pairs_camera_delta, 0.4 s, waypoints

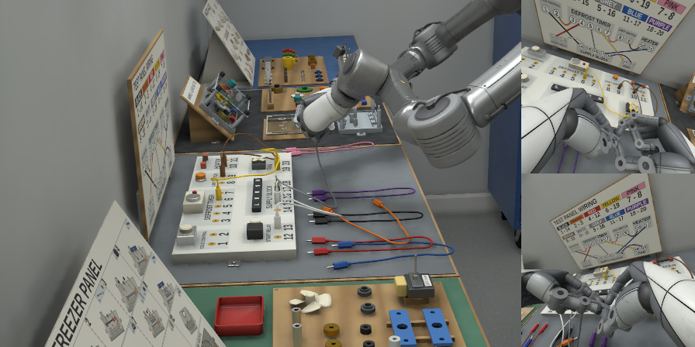R 127 -91 1995, -1 80 -60, -100 3 7, 0, tips 18 39 123, 20 62 124, 7 49 68, -11 46 60. L 126 -98 1973, 7 35 94, 86 -50 12, 0, tips 17 -40 134, 17 -62 136, 7 -49 68, -11 -46 61. Base. Camera 734, -5 -94 -34

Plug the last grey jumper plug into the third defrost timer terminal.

R: position x=+0 y=+0 z=+0 grip=+6 thumb thumb_x=-1 thumb_y=-5 thumb_z=+0 index index_x=+0 index_y=+6 index_z=+0 middle middle_x=+0 middle_y=+0 middle_z=+1 ring ring_x=+0 ring_y=+0 ring_z=+1 | L: position x=+0 y=+0 z=+0 thumb thumb_x=+5 thumb_y=-37 thumb_z=-19 index index_x=+8 index_y=+37 index_z=-21 middle middle_x=+0 middle_y=+1 middle_z=+0 ring ring_x=+0 ring_y=+0 ring_z=+0 | base forward=+0 left=+0 turn_left=+0.0
